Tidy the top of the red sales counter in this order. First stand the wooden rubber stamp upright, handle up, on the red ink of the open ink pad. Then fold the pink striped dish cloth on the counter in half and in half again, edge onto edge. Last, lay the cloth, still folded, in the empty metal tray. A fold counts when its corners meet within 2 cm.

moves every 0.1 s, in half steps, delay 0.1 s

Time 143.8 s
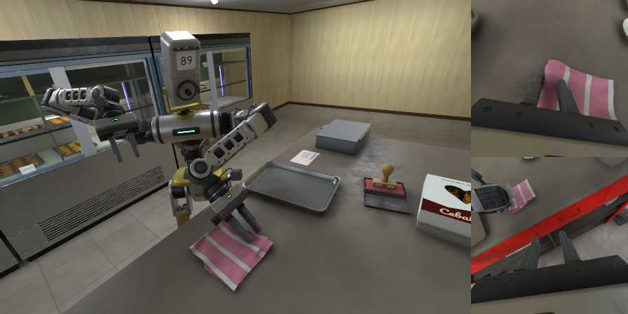C527 R417565395538571441416500446036e332533460 L502608355561565454440500420030e516555432

L498500500500500500492
hold
L500500500
hold
L500500500500500500492
hold
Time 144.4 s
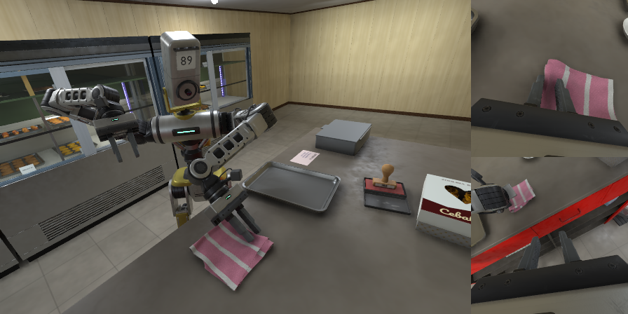C527 R417565395538571441416500446036e332533460 L502608355561565454440500420022e516555432

L500500500500500500495
hold
L500500500500500500497
hold
hold
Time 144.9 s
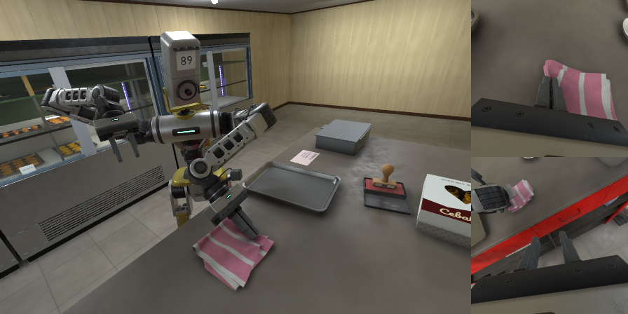C527 R417565395538571441416500446036e332533460 L502607355561565454440500420003e516555432

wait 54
L500502500
hold
hold
hold
L504488503
L507472505
L509460508498502500500
L508456510
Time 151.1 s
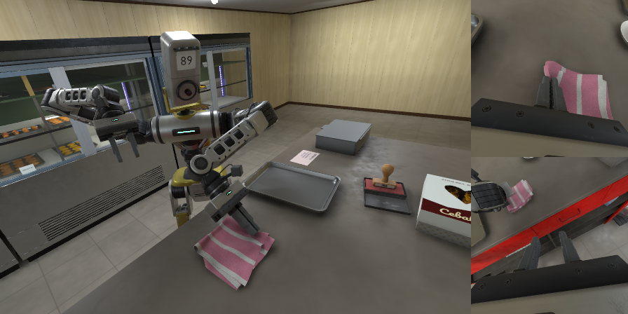C527 R417565395538571441416500446036e332533460 L503604356561565454440500420003e517553432

L506458509
L505464507500500498500
L503480505
hold
hold
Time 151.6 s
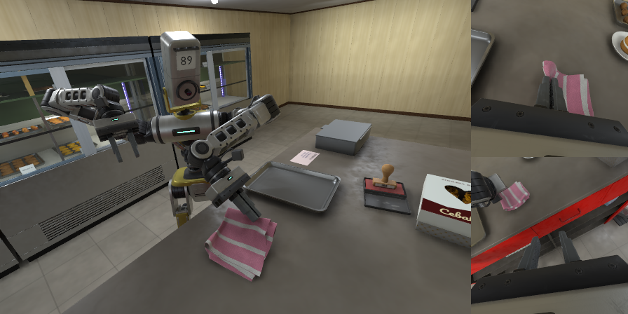C527 R417565395538571441416500446036e332533460 L504596358561564453439500421003e520549435

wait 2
L515500517500502500500
L530498534500504500500
L544498547498504500500
L546498549
L542500546500502498500e550488539
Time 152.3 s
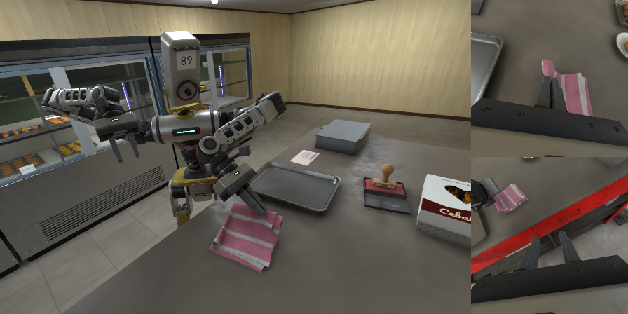C527 R417565395538571441416500446036e332533460 L510595364560563451437499422003e528547440

L535498541500502498500
L520500526
L506500509500500500500
hold
hold
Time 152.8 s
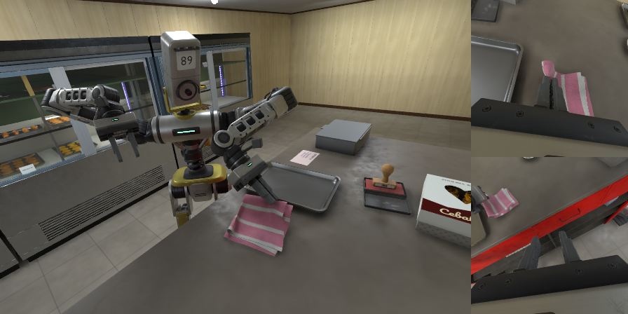C527 R417565395538571441416500446036e332533460 L517595372560562450436500423003e537546447

L506516509502498500500
L513532521502496502500
L516542525502494502500
L514542523502492502500
L511540520502492502500
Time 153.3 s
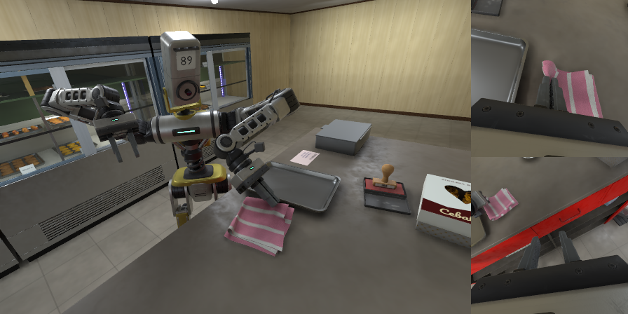C527 R417565395538571441416500446036e332533460 L519600375561564452438500421003e539548447

L509534516
L506522509502498500500
L502508502500498500511
L500500500
L500500502500500500510
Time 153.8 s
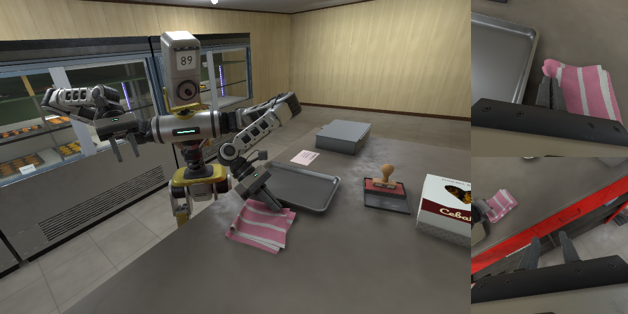C527 R417565395538571441416500446036e332533460 L521608379562565455442500419014e540551447

hold
L502500502500500500506
hold
hold
hold
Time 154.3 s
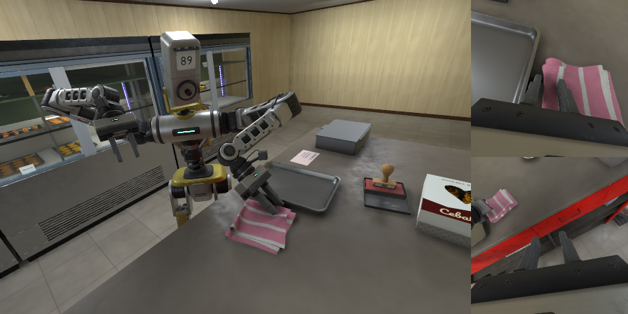C527 R417565395538571441416500446036e332533460 L521608379562564455442500419030e541551447

L494476497500496500500
L487458494500492500506e479476494
L462460483500486500500
L439478475502480502503
L423490466504478503500
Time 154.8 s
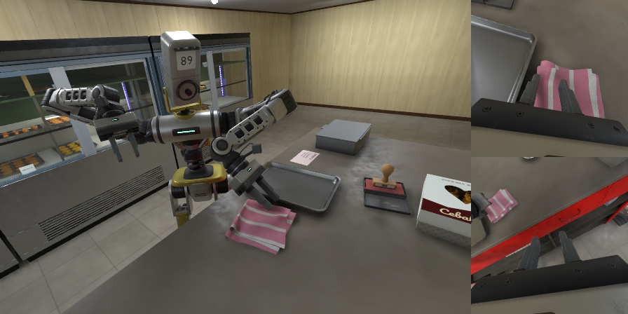C527 R417565395538571441416500446036e332533460 L516601377565565460448500414039e536548445

L419498465502478502503
L424504470502480502500
L435508476501484504500
L454516484500490502500
L471522491
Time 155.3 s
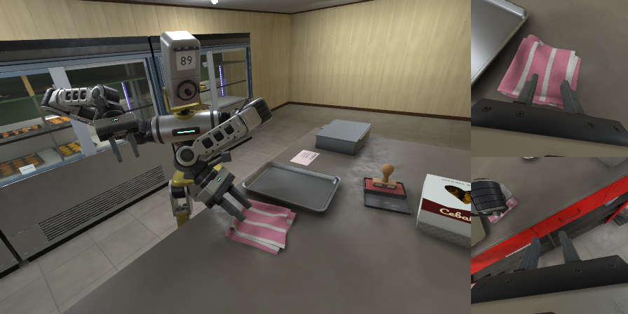C527 R417565395538571441416500447036e332533460 L497601369569568474464500407042e513551432

L477520494
L478516496
L478512496
L480512496
L486508498
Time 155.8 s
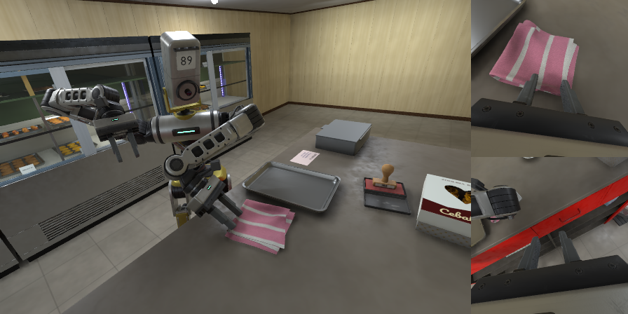C527 R417565395538571441416500446036e332533460 L491606368570567474465500406042e506554429

hold
hold
hold
L497500495
L496500491
L492500488
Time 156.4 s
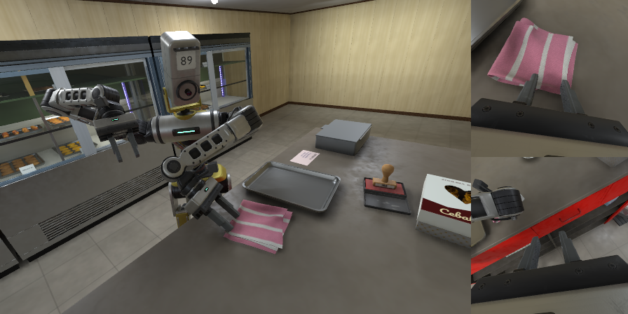C527 R417565395538571441416500446036e332533460 L489606367569567474465500406042e504555429

L494500489
hold
hold
hold
L505482497500504500497
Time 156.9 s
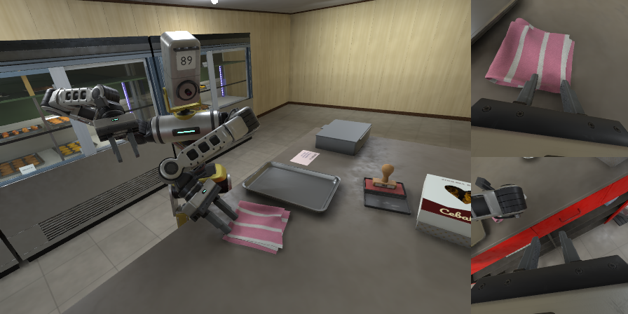C527 R417565395538571441416500446036e332533460 L488606365569567474465500406042e502556428

L512466490502510500492
L529470475506518501500
L546486461510526500494
L555496453514530499500
L558500451514532499496
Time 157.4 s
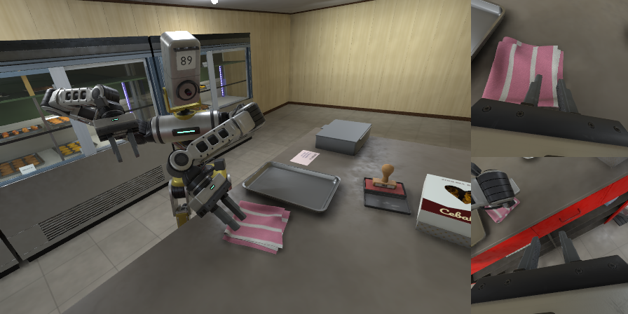C527 R417565395538571441416500446036e332533460 L495601359565569468451505413028e507553430

L553506455512528500500
L546510461510522500500
L532520471506514499500
L520524481
L510518492
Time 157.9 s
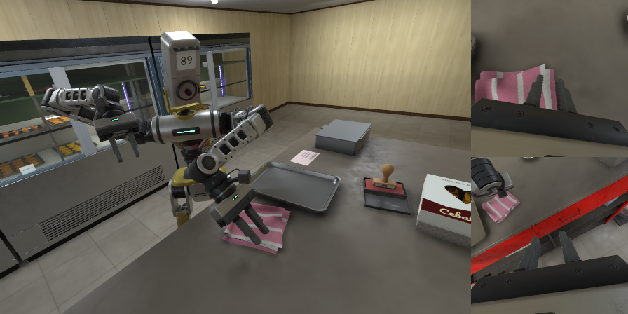C527 R417565395538571441416500446036e332533460 L507604349559572462435513425024e513556430

L503506496
hold
hold
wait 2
L501506504
L503510507
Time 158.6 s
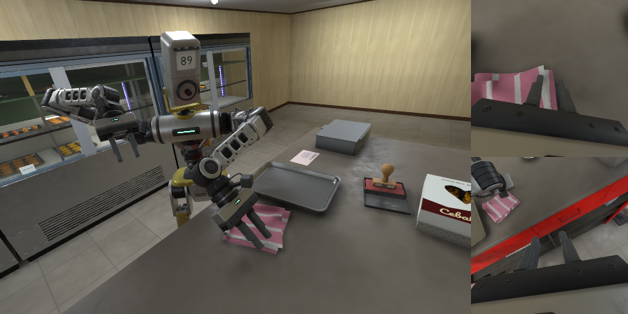C527 R417565395538571441416500446036e332533460 L508606348559571462435513425024e513557430

L503512505
L502510502
L500508500
L500504500500500500496
L498502498
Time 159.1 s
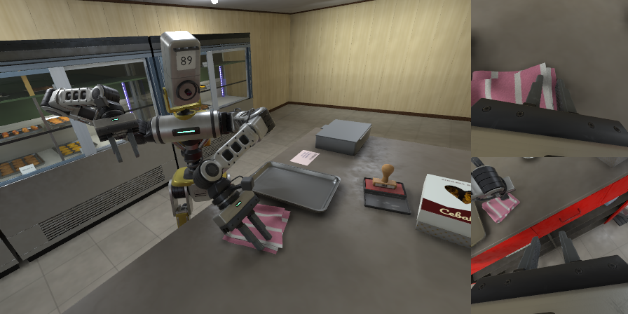C527 R417565395538571441416500446036e332533460 L508608349559571462435513425023e515558430

L498502498502500498496
L496502497504500499500
L494502497505500497497
L495502495505500497500
L497502495505500497497
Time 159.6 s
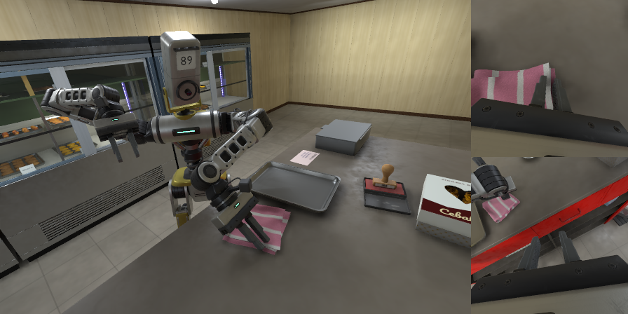C527 R417565395538571441416500446036e332533460 L507608349560571464436516425013e512559429

hold
hold
hold
hold
L502486502500500500503
L501472508498498500513
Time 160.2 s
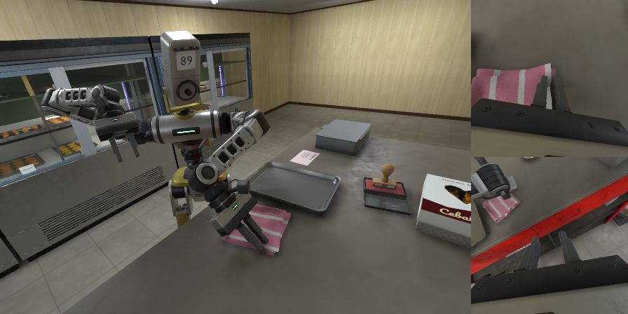C527 R417565395538571441416500446036e332533460 L507608348561571465436518425011e510559429

L500468533489492502500
L500474557482486507510e546460527
L501478571478482508500
L503482574478480508506
L510492569485480505500
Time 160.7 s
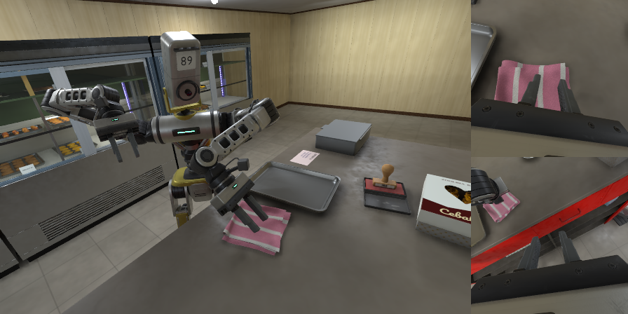C527 R417565395538571441416500446036e332533460 L507601361561569462443505418039e519552434

L517502562494480501505
L519508552498482498500
L517510542498486498500
L512506524500490498500
L504502509500496500500
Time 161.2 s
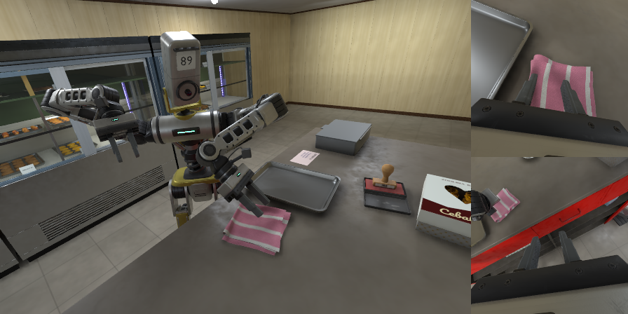C527 R417565395538571441416500446036e332533460 L511602374566567467456500410044e527549439

hold
hold
L498510498
L496522497
L498526498
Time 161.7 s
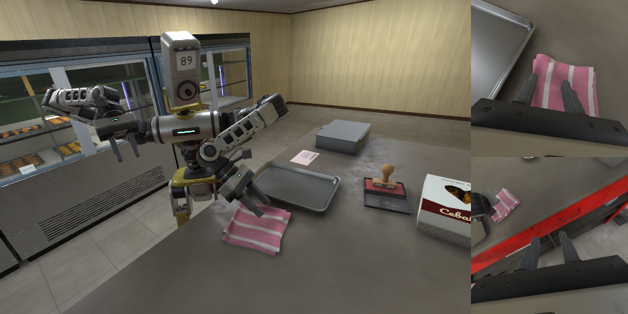C527 R417565395538571441416500446036e332533460 L511603375567567468457500410044e527549439

L498522498
L498518498
L498514500
L500508500
hold
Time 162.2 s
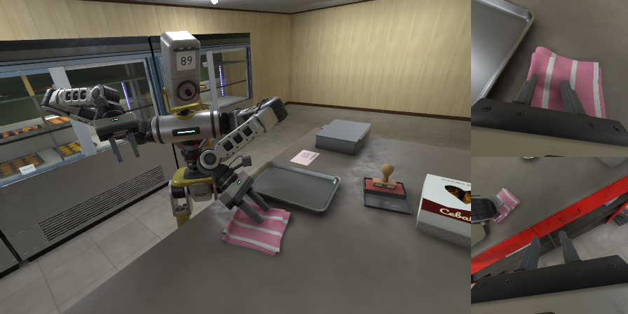C527 R417565395538571441416500446036e332533460 L511608374567567468457499410044e527552437

L500504500502500500490
hold
hold
hold
L500504500500500500492
hold
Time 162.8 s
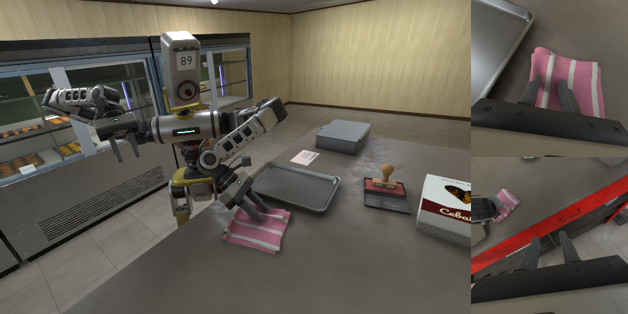C527 R417565395538571441416500446036e332533460 L511608374567567468457500410034e526552437

hold
L500504500502500502490
hold
hold
L500504500500500500493
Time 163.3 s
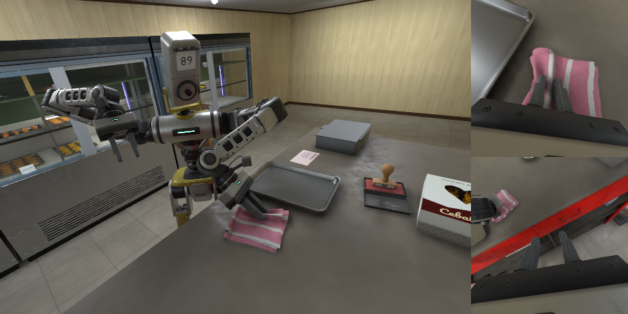C527 R417565395538571441416500446036e332533460 L511608374567567468457500410016e527552437

hold
hold
L502504500502500500495
L500504500502500500495
hold
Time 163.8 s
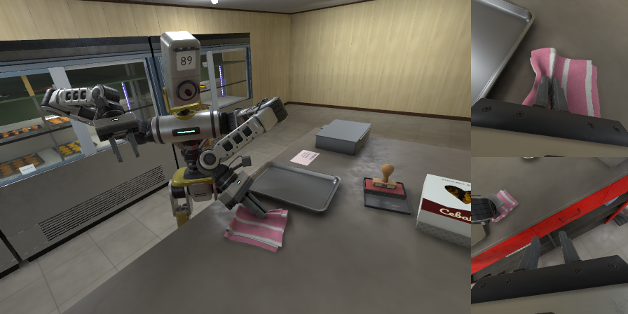C527 R417565395538571441416500446036e332533460 L511608374567567468457500410006e526552437

hold
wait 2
L501486504500502500500
L503468507500504502500
L505454507500504502500
L504448509e507470518
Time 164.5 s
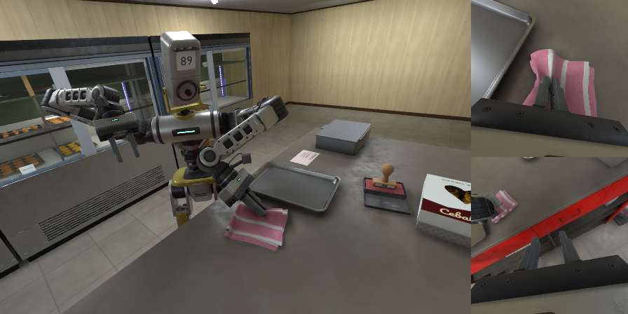C527 R417566395538571441416500446036e332533460 L511605375566567467456500410006e527551438

L505450507500502500500
L503456507500502500500
L501474504
hold
hold
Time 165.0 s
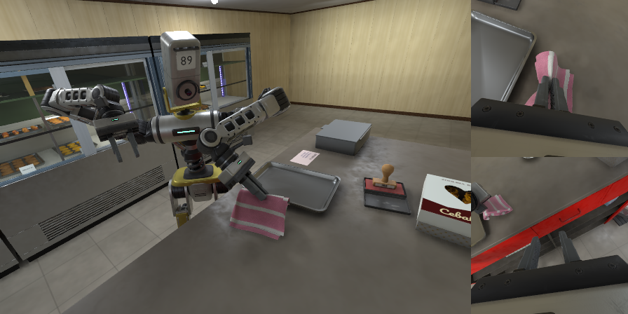C527 R417565395538571441416500446036e332533460 L512594377565567466454499411006e529545442

hold
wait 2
L513494517500504500500
L528490536502508500500
L541488552502510500500
L548490559500510502500
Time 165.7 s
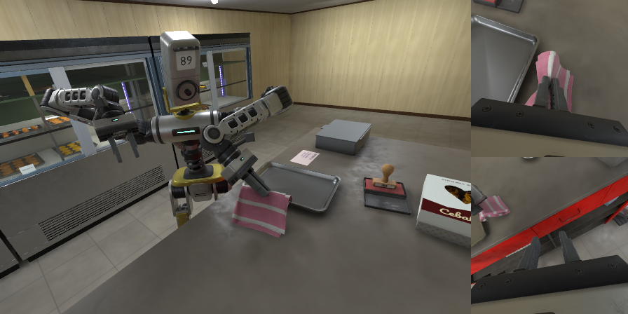C527 R417566395538571441416500446036e332533460 L514593380565568464452500413006e534544446

L551496564500510502500
L555504569502510500500
L553510566502508500500
L551514564e554524571
L548518561500502500500
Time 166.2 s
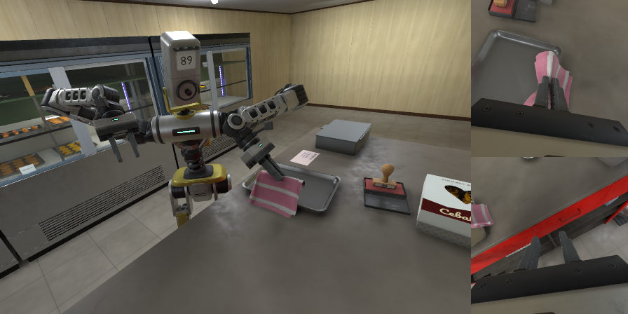C527 R417565395538571441416500446036e332533460 L528592397560568458443500418006e552547463

L544522559502502500500
L541526554502502500500
L538528549
L533528544
L528530538
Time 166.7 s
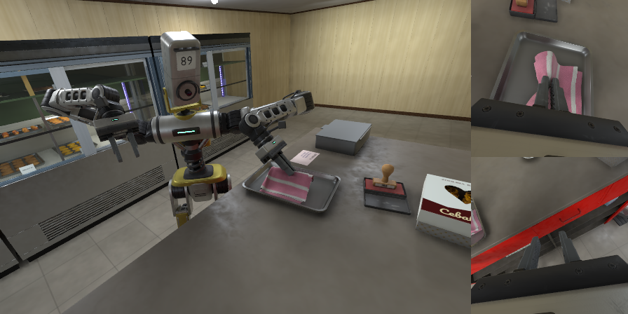C527 R417565395538571441416500446036e332533460 L540598412559569457442500419006e563558480

L516530523
L506530511
L500526500
L497524495
L496516497500500500500
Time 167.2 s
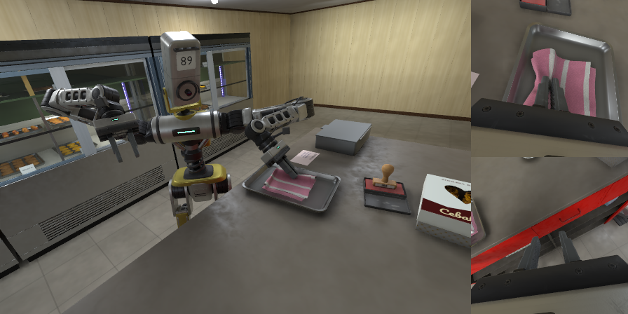C527 R417565395538571441416500446036e332533460 L543606417559569458442500419006e566565487

L500508500
hold
hold
L500506500502500500504
hold
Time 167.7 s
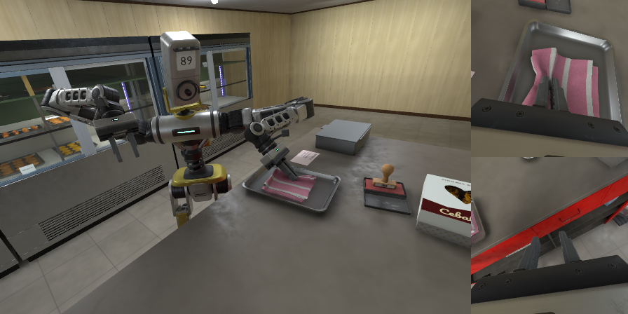C527 R417565395538571441416500446036e332533460 L543607417560568457442500419009e566565486

L502506500502500502508
hold
L504504503502500500508
L503504505
L505504505502500500508
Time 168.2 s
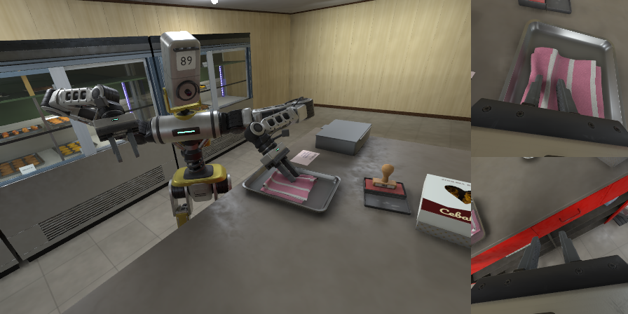C527 R417565395538571441416500446036e332533460 L543607417560568457442500419026e566565486

L505504505
L503504505500500502507
L503504505
hold
hold
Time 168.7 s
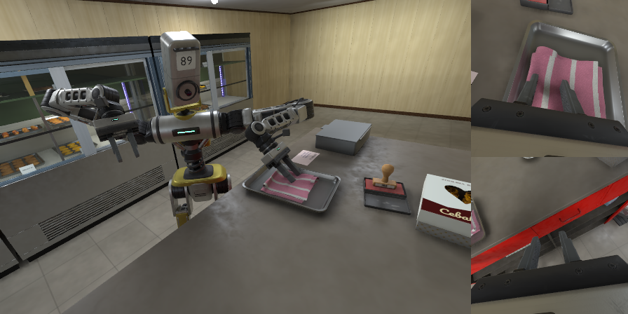C527 R417565395538571441416500446036e332533460 L544607418559568457442499419041e567567488

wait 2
L500484498502500500497
L497466491502502500500
L494466477502512498497
L490478468504524499496
L489490459507534497500
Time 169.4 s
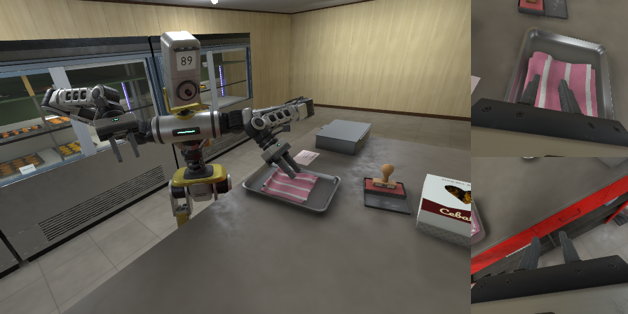C527 R417565395538571441416500446036e332533460 L543602416558568456439501421035e566565487

L488496455507536497496
L488500453505536497500
L486500453505536497497
L486500455507536497500
L485500457507536497500e500492500
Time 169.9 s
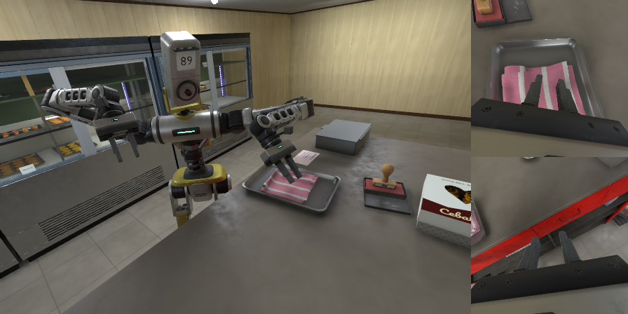C527 R417565395538571441416500446036e332533460 L540601404544570443417507444027e566565487

L487504459504532499500
L488508463502524498500
L490520468502514500500
L493524470500504500497
L495516481500500500497
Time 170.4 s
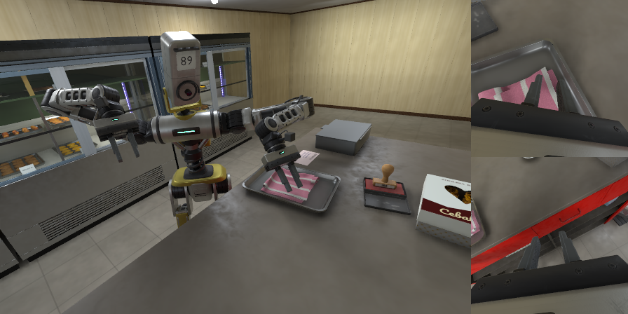C527 R417565395538571441416500446036e332533460 L537603394530572437406510466027e566563484

L499506494
hold
L500500502
hold
hold
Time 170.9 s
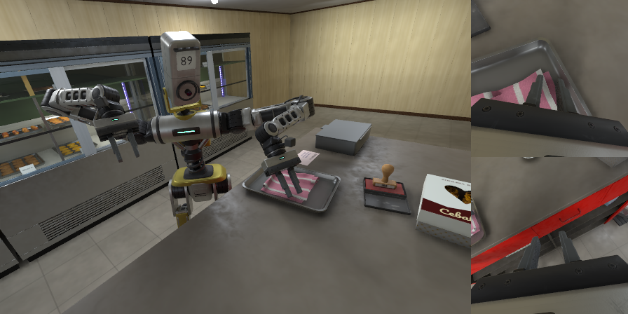C527 R417565395538571441416500446036e332533460 L536605392530572437406510466024e565563482

hold
L502504502
L504510503
L504512503
L502510500
L500506500
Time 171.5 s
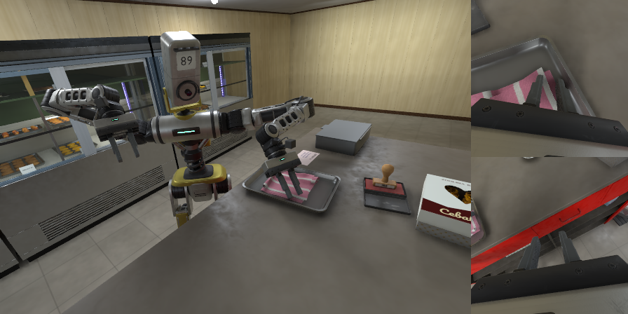C527 R417565395538571441416500446036e332533460 L537607392530572437406510466024e565564482

L500504500500500500497
L498504500
L496502499502500498495
L496502499503500496500
L496502497501500496497
